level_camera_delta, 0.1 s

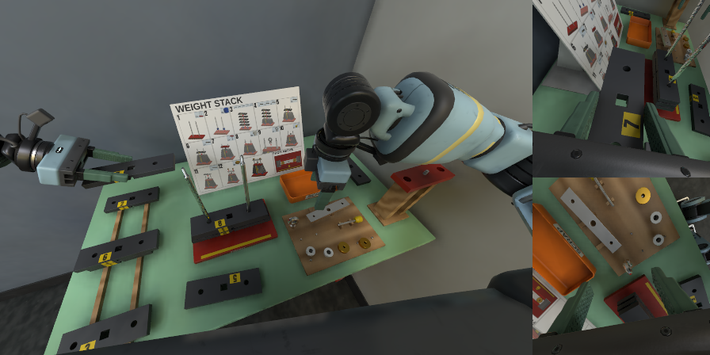R 122 334 254, 0 100 0, -7 0 -100, 74. L -351 314 306, 80 54 27, 32 0 -95, 56. Base. Head -7 49. Camera 518, 0 75 66, 100 0 0

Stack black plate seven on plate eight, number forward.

R500500499500500500500 L535459488500500499490
